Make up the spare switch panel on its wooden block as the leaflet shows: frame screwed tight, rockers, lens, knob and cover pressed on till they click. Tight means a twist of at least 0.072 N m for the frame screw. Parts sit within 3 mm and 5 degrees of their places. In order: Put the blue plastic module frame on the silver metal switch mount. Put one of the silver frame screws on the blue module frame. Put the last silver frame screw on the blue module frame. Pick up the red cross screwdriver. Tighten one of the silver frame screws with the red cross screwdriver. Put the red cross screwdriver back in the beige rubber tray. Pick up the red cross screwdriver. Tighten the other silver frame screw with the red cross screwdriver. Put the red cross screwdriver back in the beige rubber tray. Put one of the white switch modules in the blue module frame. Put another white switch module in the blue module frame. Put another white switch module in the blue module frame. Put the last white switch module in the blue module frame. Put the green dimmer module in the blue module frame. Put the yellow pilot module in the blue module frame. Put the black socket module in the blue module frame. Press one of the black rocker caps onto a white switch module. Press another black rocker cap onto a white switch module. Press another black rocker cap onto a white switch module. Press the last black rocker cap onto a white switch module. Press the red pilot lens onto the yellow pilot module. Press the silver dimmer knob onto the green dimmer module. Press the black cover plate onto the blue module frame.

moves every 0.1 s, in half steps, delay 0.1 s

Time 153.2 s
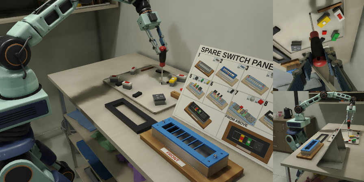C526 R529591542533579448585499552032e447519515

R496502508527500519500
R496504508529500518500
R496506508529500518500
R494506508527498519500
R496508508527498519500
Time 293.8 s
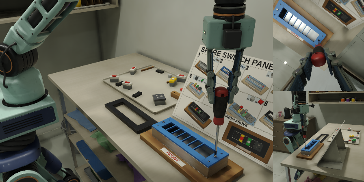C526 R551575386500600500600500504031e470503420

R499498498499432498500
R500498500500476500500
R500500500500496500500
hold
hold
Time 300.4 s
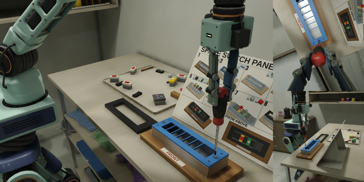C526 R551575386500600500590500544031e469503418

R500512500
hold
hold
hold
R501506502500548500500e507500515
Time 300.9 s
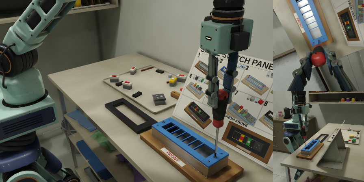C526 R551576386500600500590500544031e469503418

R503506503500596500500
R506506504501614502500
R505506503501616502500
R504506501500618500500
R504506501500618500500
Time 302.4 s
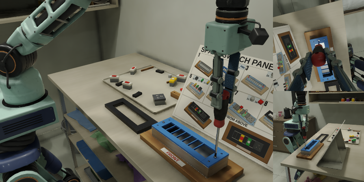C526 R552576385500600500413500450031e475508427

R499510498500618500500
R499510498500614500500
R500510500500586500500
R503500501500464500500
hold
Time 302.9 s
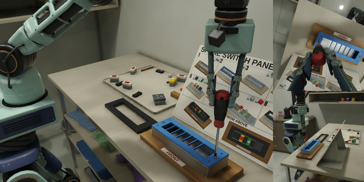C526 R552576384500600500405500530031e477510431

hold
hold
hold
R502504499500506500500
R500508500500512500500
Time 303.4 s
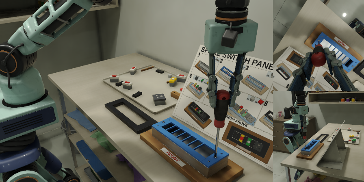C526 R552576384500600500400500506031e477509430

R500508500500520500500
R500508500500528500500
R500508500500534500500
R499508498500534500500
R500508500500534500500
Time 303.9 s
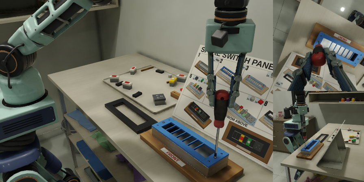C526 R551576384500600500404500529031e477509431

R502500499500492500500
hold
hold
hold
hold
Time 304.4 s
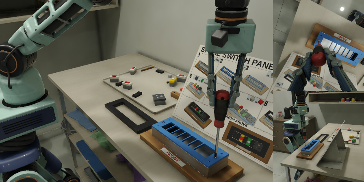C526 R552576384500600500404500527031e477509430

R500502500500504500500
R500504500500506500500
R500504500500508500500
R500506500500510500500
R500506500500512500500
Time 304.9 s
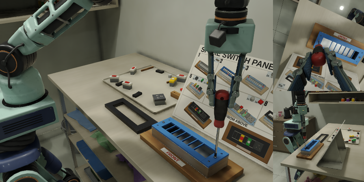C526 R552576384500600500405500532031e477509431

R500506500500512500500
R500506500500512500500
R500506500500512500500
R502500499500498500500
R502500499
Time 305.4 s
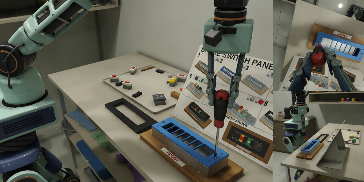C526 R551576384500600500408500540031e477509431

hold
hold
hold
R500486500
R498474507
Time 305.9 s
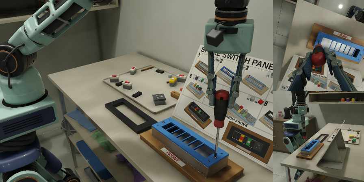C526 R552576384500600500407500538031e477509431

R486474534500488500500
R474482568500470500500
R464488596500444500500
R458492610498420501500
R456496617498416501500
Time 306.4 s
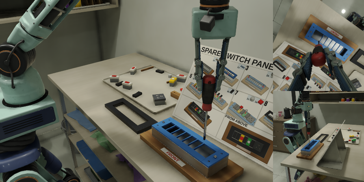C526 R545571400501600500400501508031e470499441

R455498620501420502500
R453498621501424502500
R453498621501424502500
R454498618501426502500
R454500618501426502500
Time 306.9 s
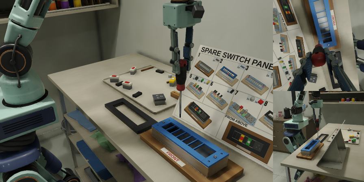C526 R533571433501600499422500437031e450484453

R456500617501426502500
R454498618501426502500
R455498620503424501500
R455500620503426501500
R461500620500426500500
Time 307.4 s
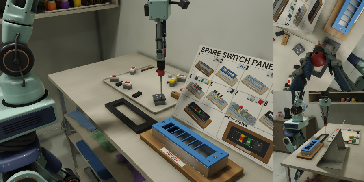C526 R521571465501600500482500402031e437477457

R464500623500424500500
R469498624501424502500
R473498624502424499500
R480500626504424494500
R484500625510424491500
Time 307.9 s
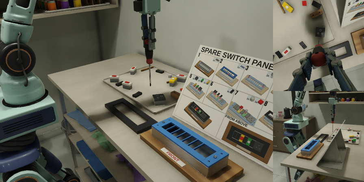C526 R512571499501600500551499414031e434477463

R491500627513424489500
R497498627515426489500
R502498628516426491500
R504498629517424494500
R508500628518424498500
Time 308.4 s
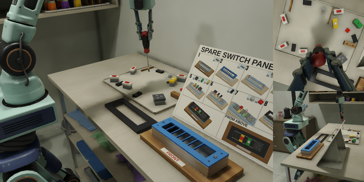C526 R511571533505599514595500469031e438481470

R510502627520424498500
R509508623521420501500
R506514616520418504500
R508528594516436503500
R507542573511460503500
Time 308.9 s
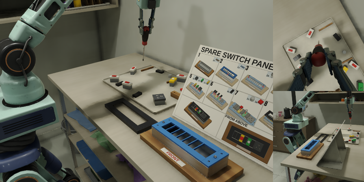C526 R512573566487595527591501541031e457500483

R503558547507482502500
R504572524
R503570510
R503558501
R502536499
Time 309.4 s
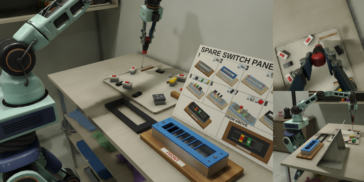C526 R513590576482594529585500552031e465515492

hold
hold
hold
hold
R500502500
R500506500
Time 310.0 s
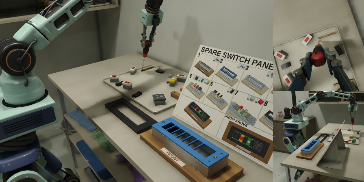C526 R513593576482594529585500552031e465516492

R500510500
R500510500
R500510500
R500510500
R500500500
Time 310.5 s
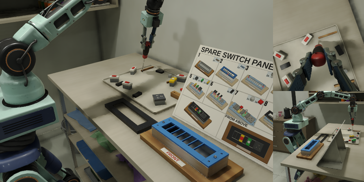C526 R513595575482594529585500552031e465516492

hold
hold
hold
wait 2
R500502500500500500508
R500504500
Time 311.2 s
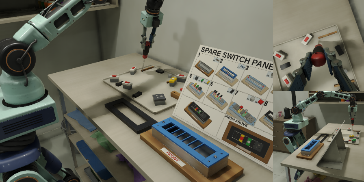C526 R513595575482594529585500552031e465516492

R504508494497500499500
R508510487
R511514482495500497500
R513518477492500496500
R515520474492500494500
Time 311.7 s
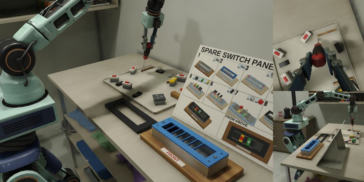C526 R514596573483595528585500552032e466516491

R516524472492500494500
R518528471492500496500
R520530470490500495500
R520532470490500495500
R518534471490500495500
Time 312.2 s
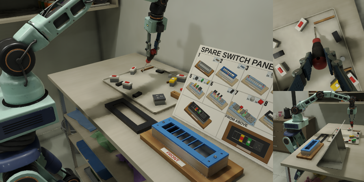C526 R519602565487597521585500552032e466516490

R518538471490500495500
R516540472489500493500
R515542476489500493500
R514544479490500495500
R511544482492500494500
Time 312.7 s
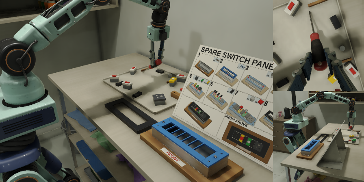C526 R524612557493599512585500552032e467518491

R510544484492500494500
R508542487492500494500
R507540489490500495500
R506534492492500494500
R503532495494500494500
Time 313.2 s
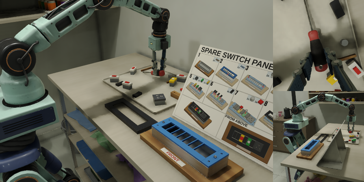C526 R526624553497600504585500552032e468523494

R503528497494500496500
R501522497495500497500
R502514499
R500504500
hold
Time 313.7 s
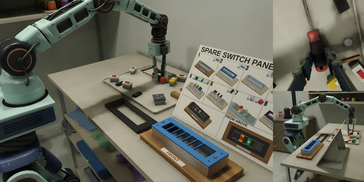C526 R527631552500600500585500552032e468527497

hold
R500500500500500500515
hold
hold
hold
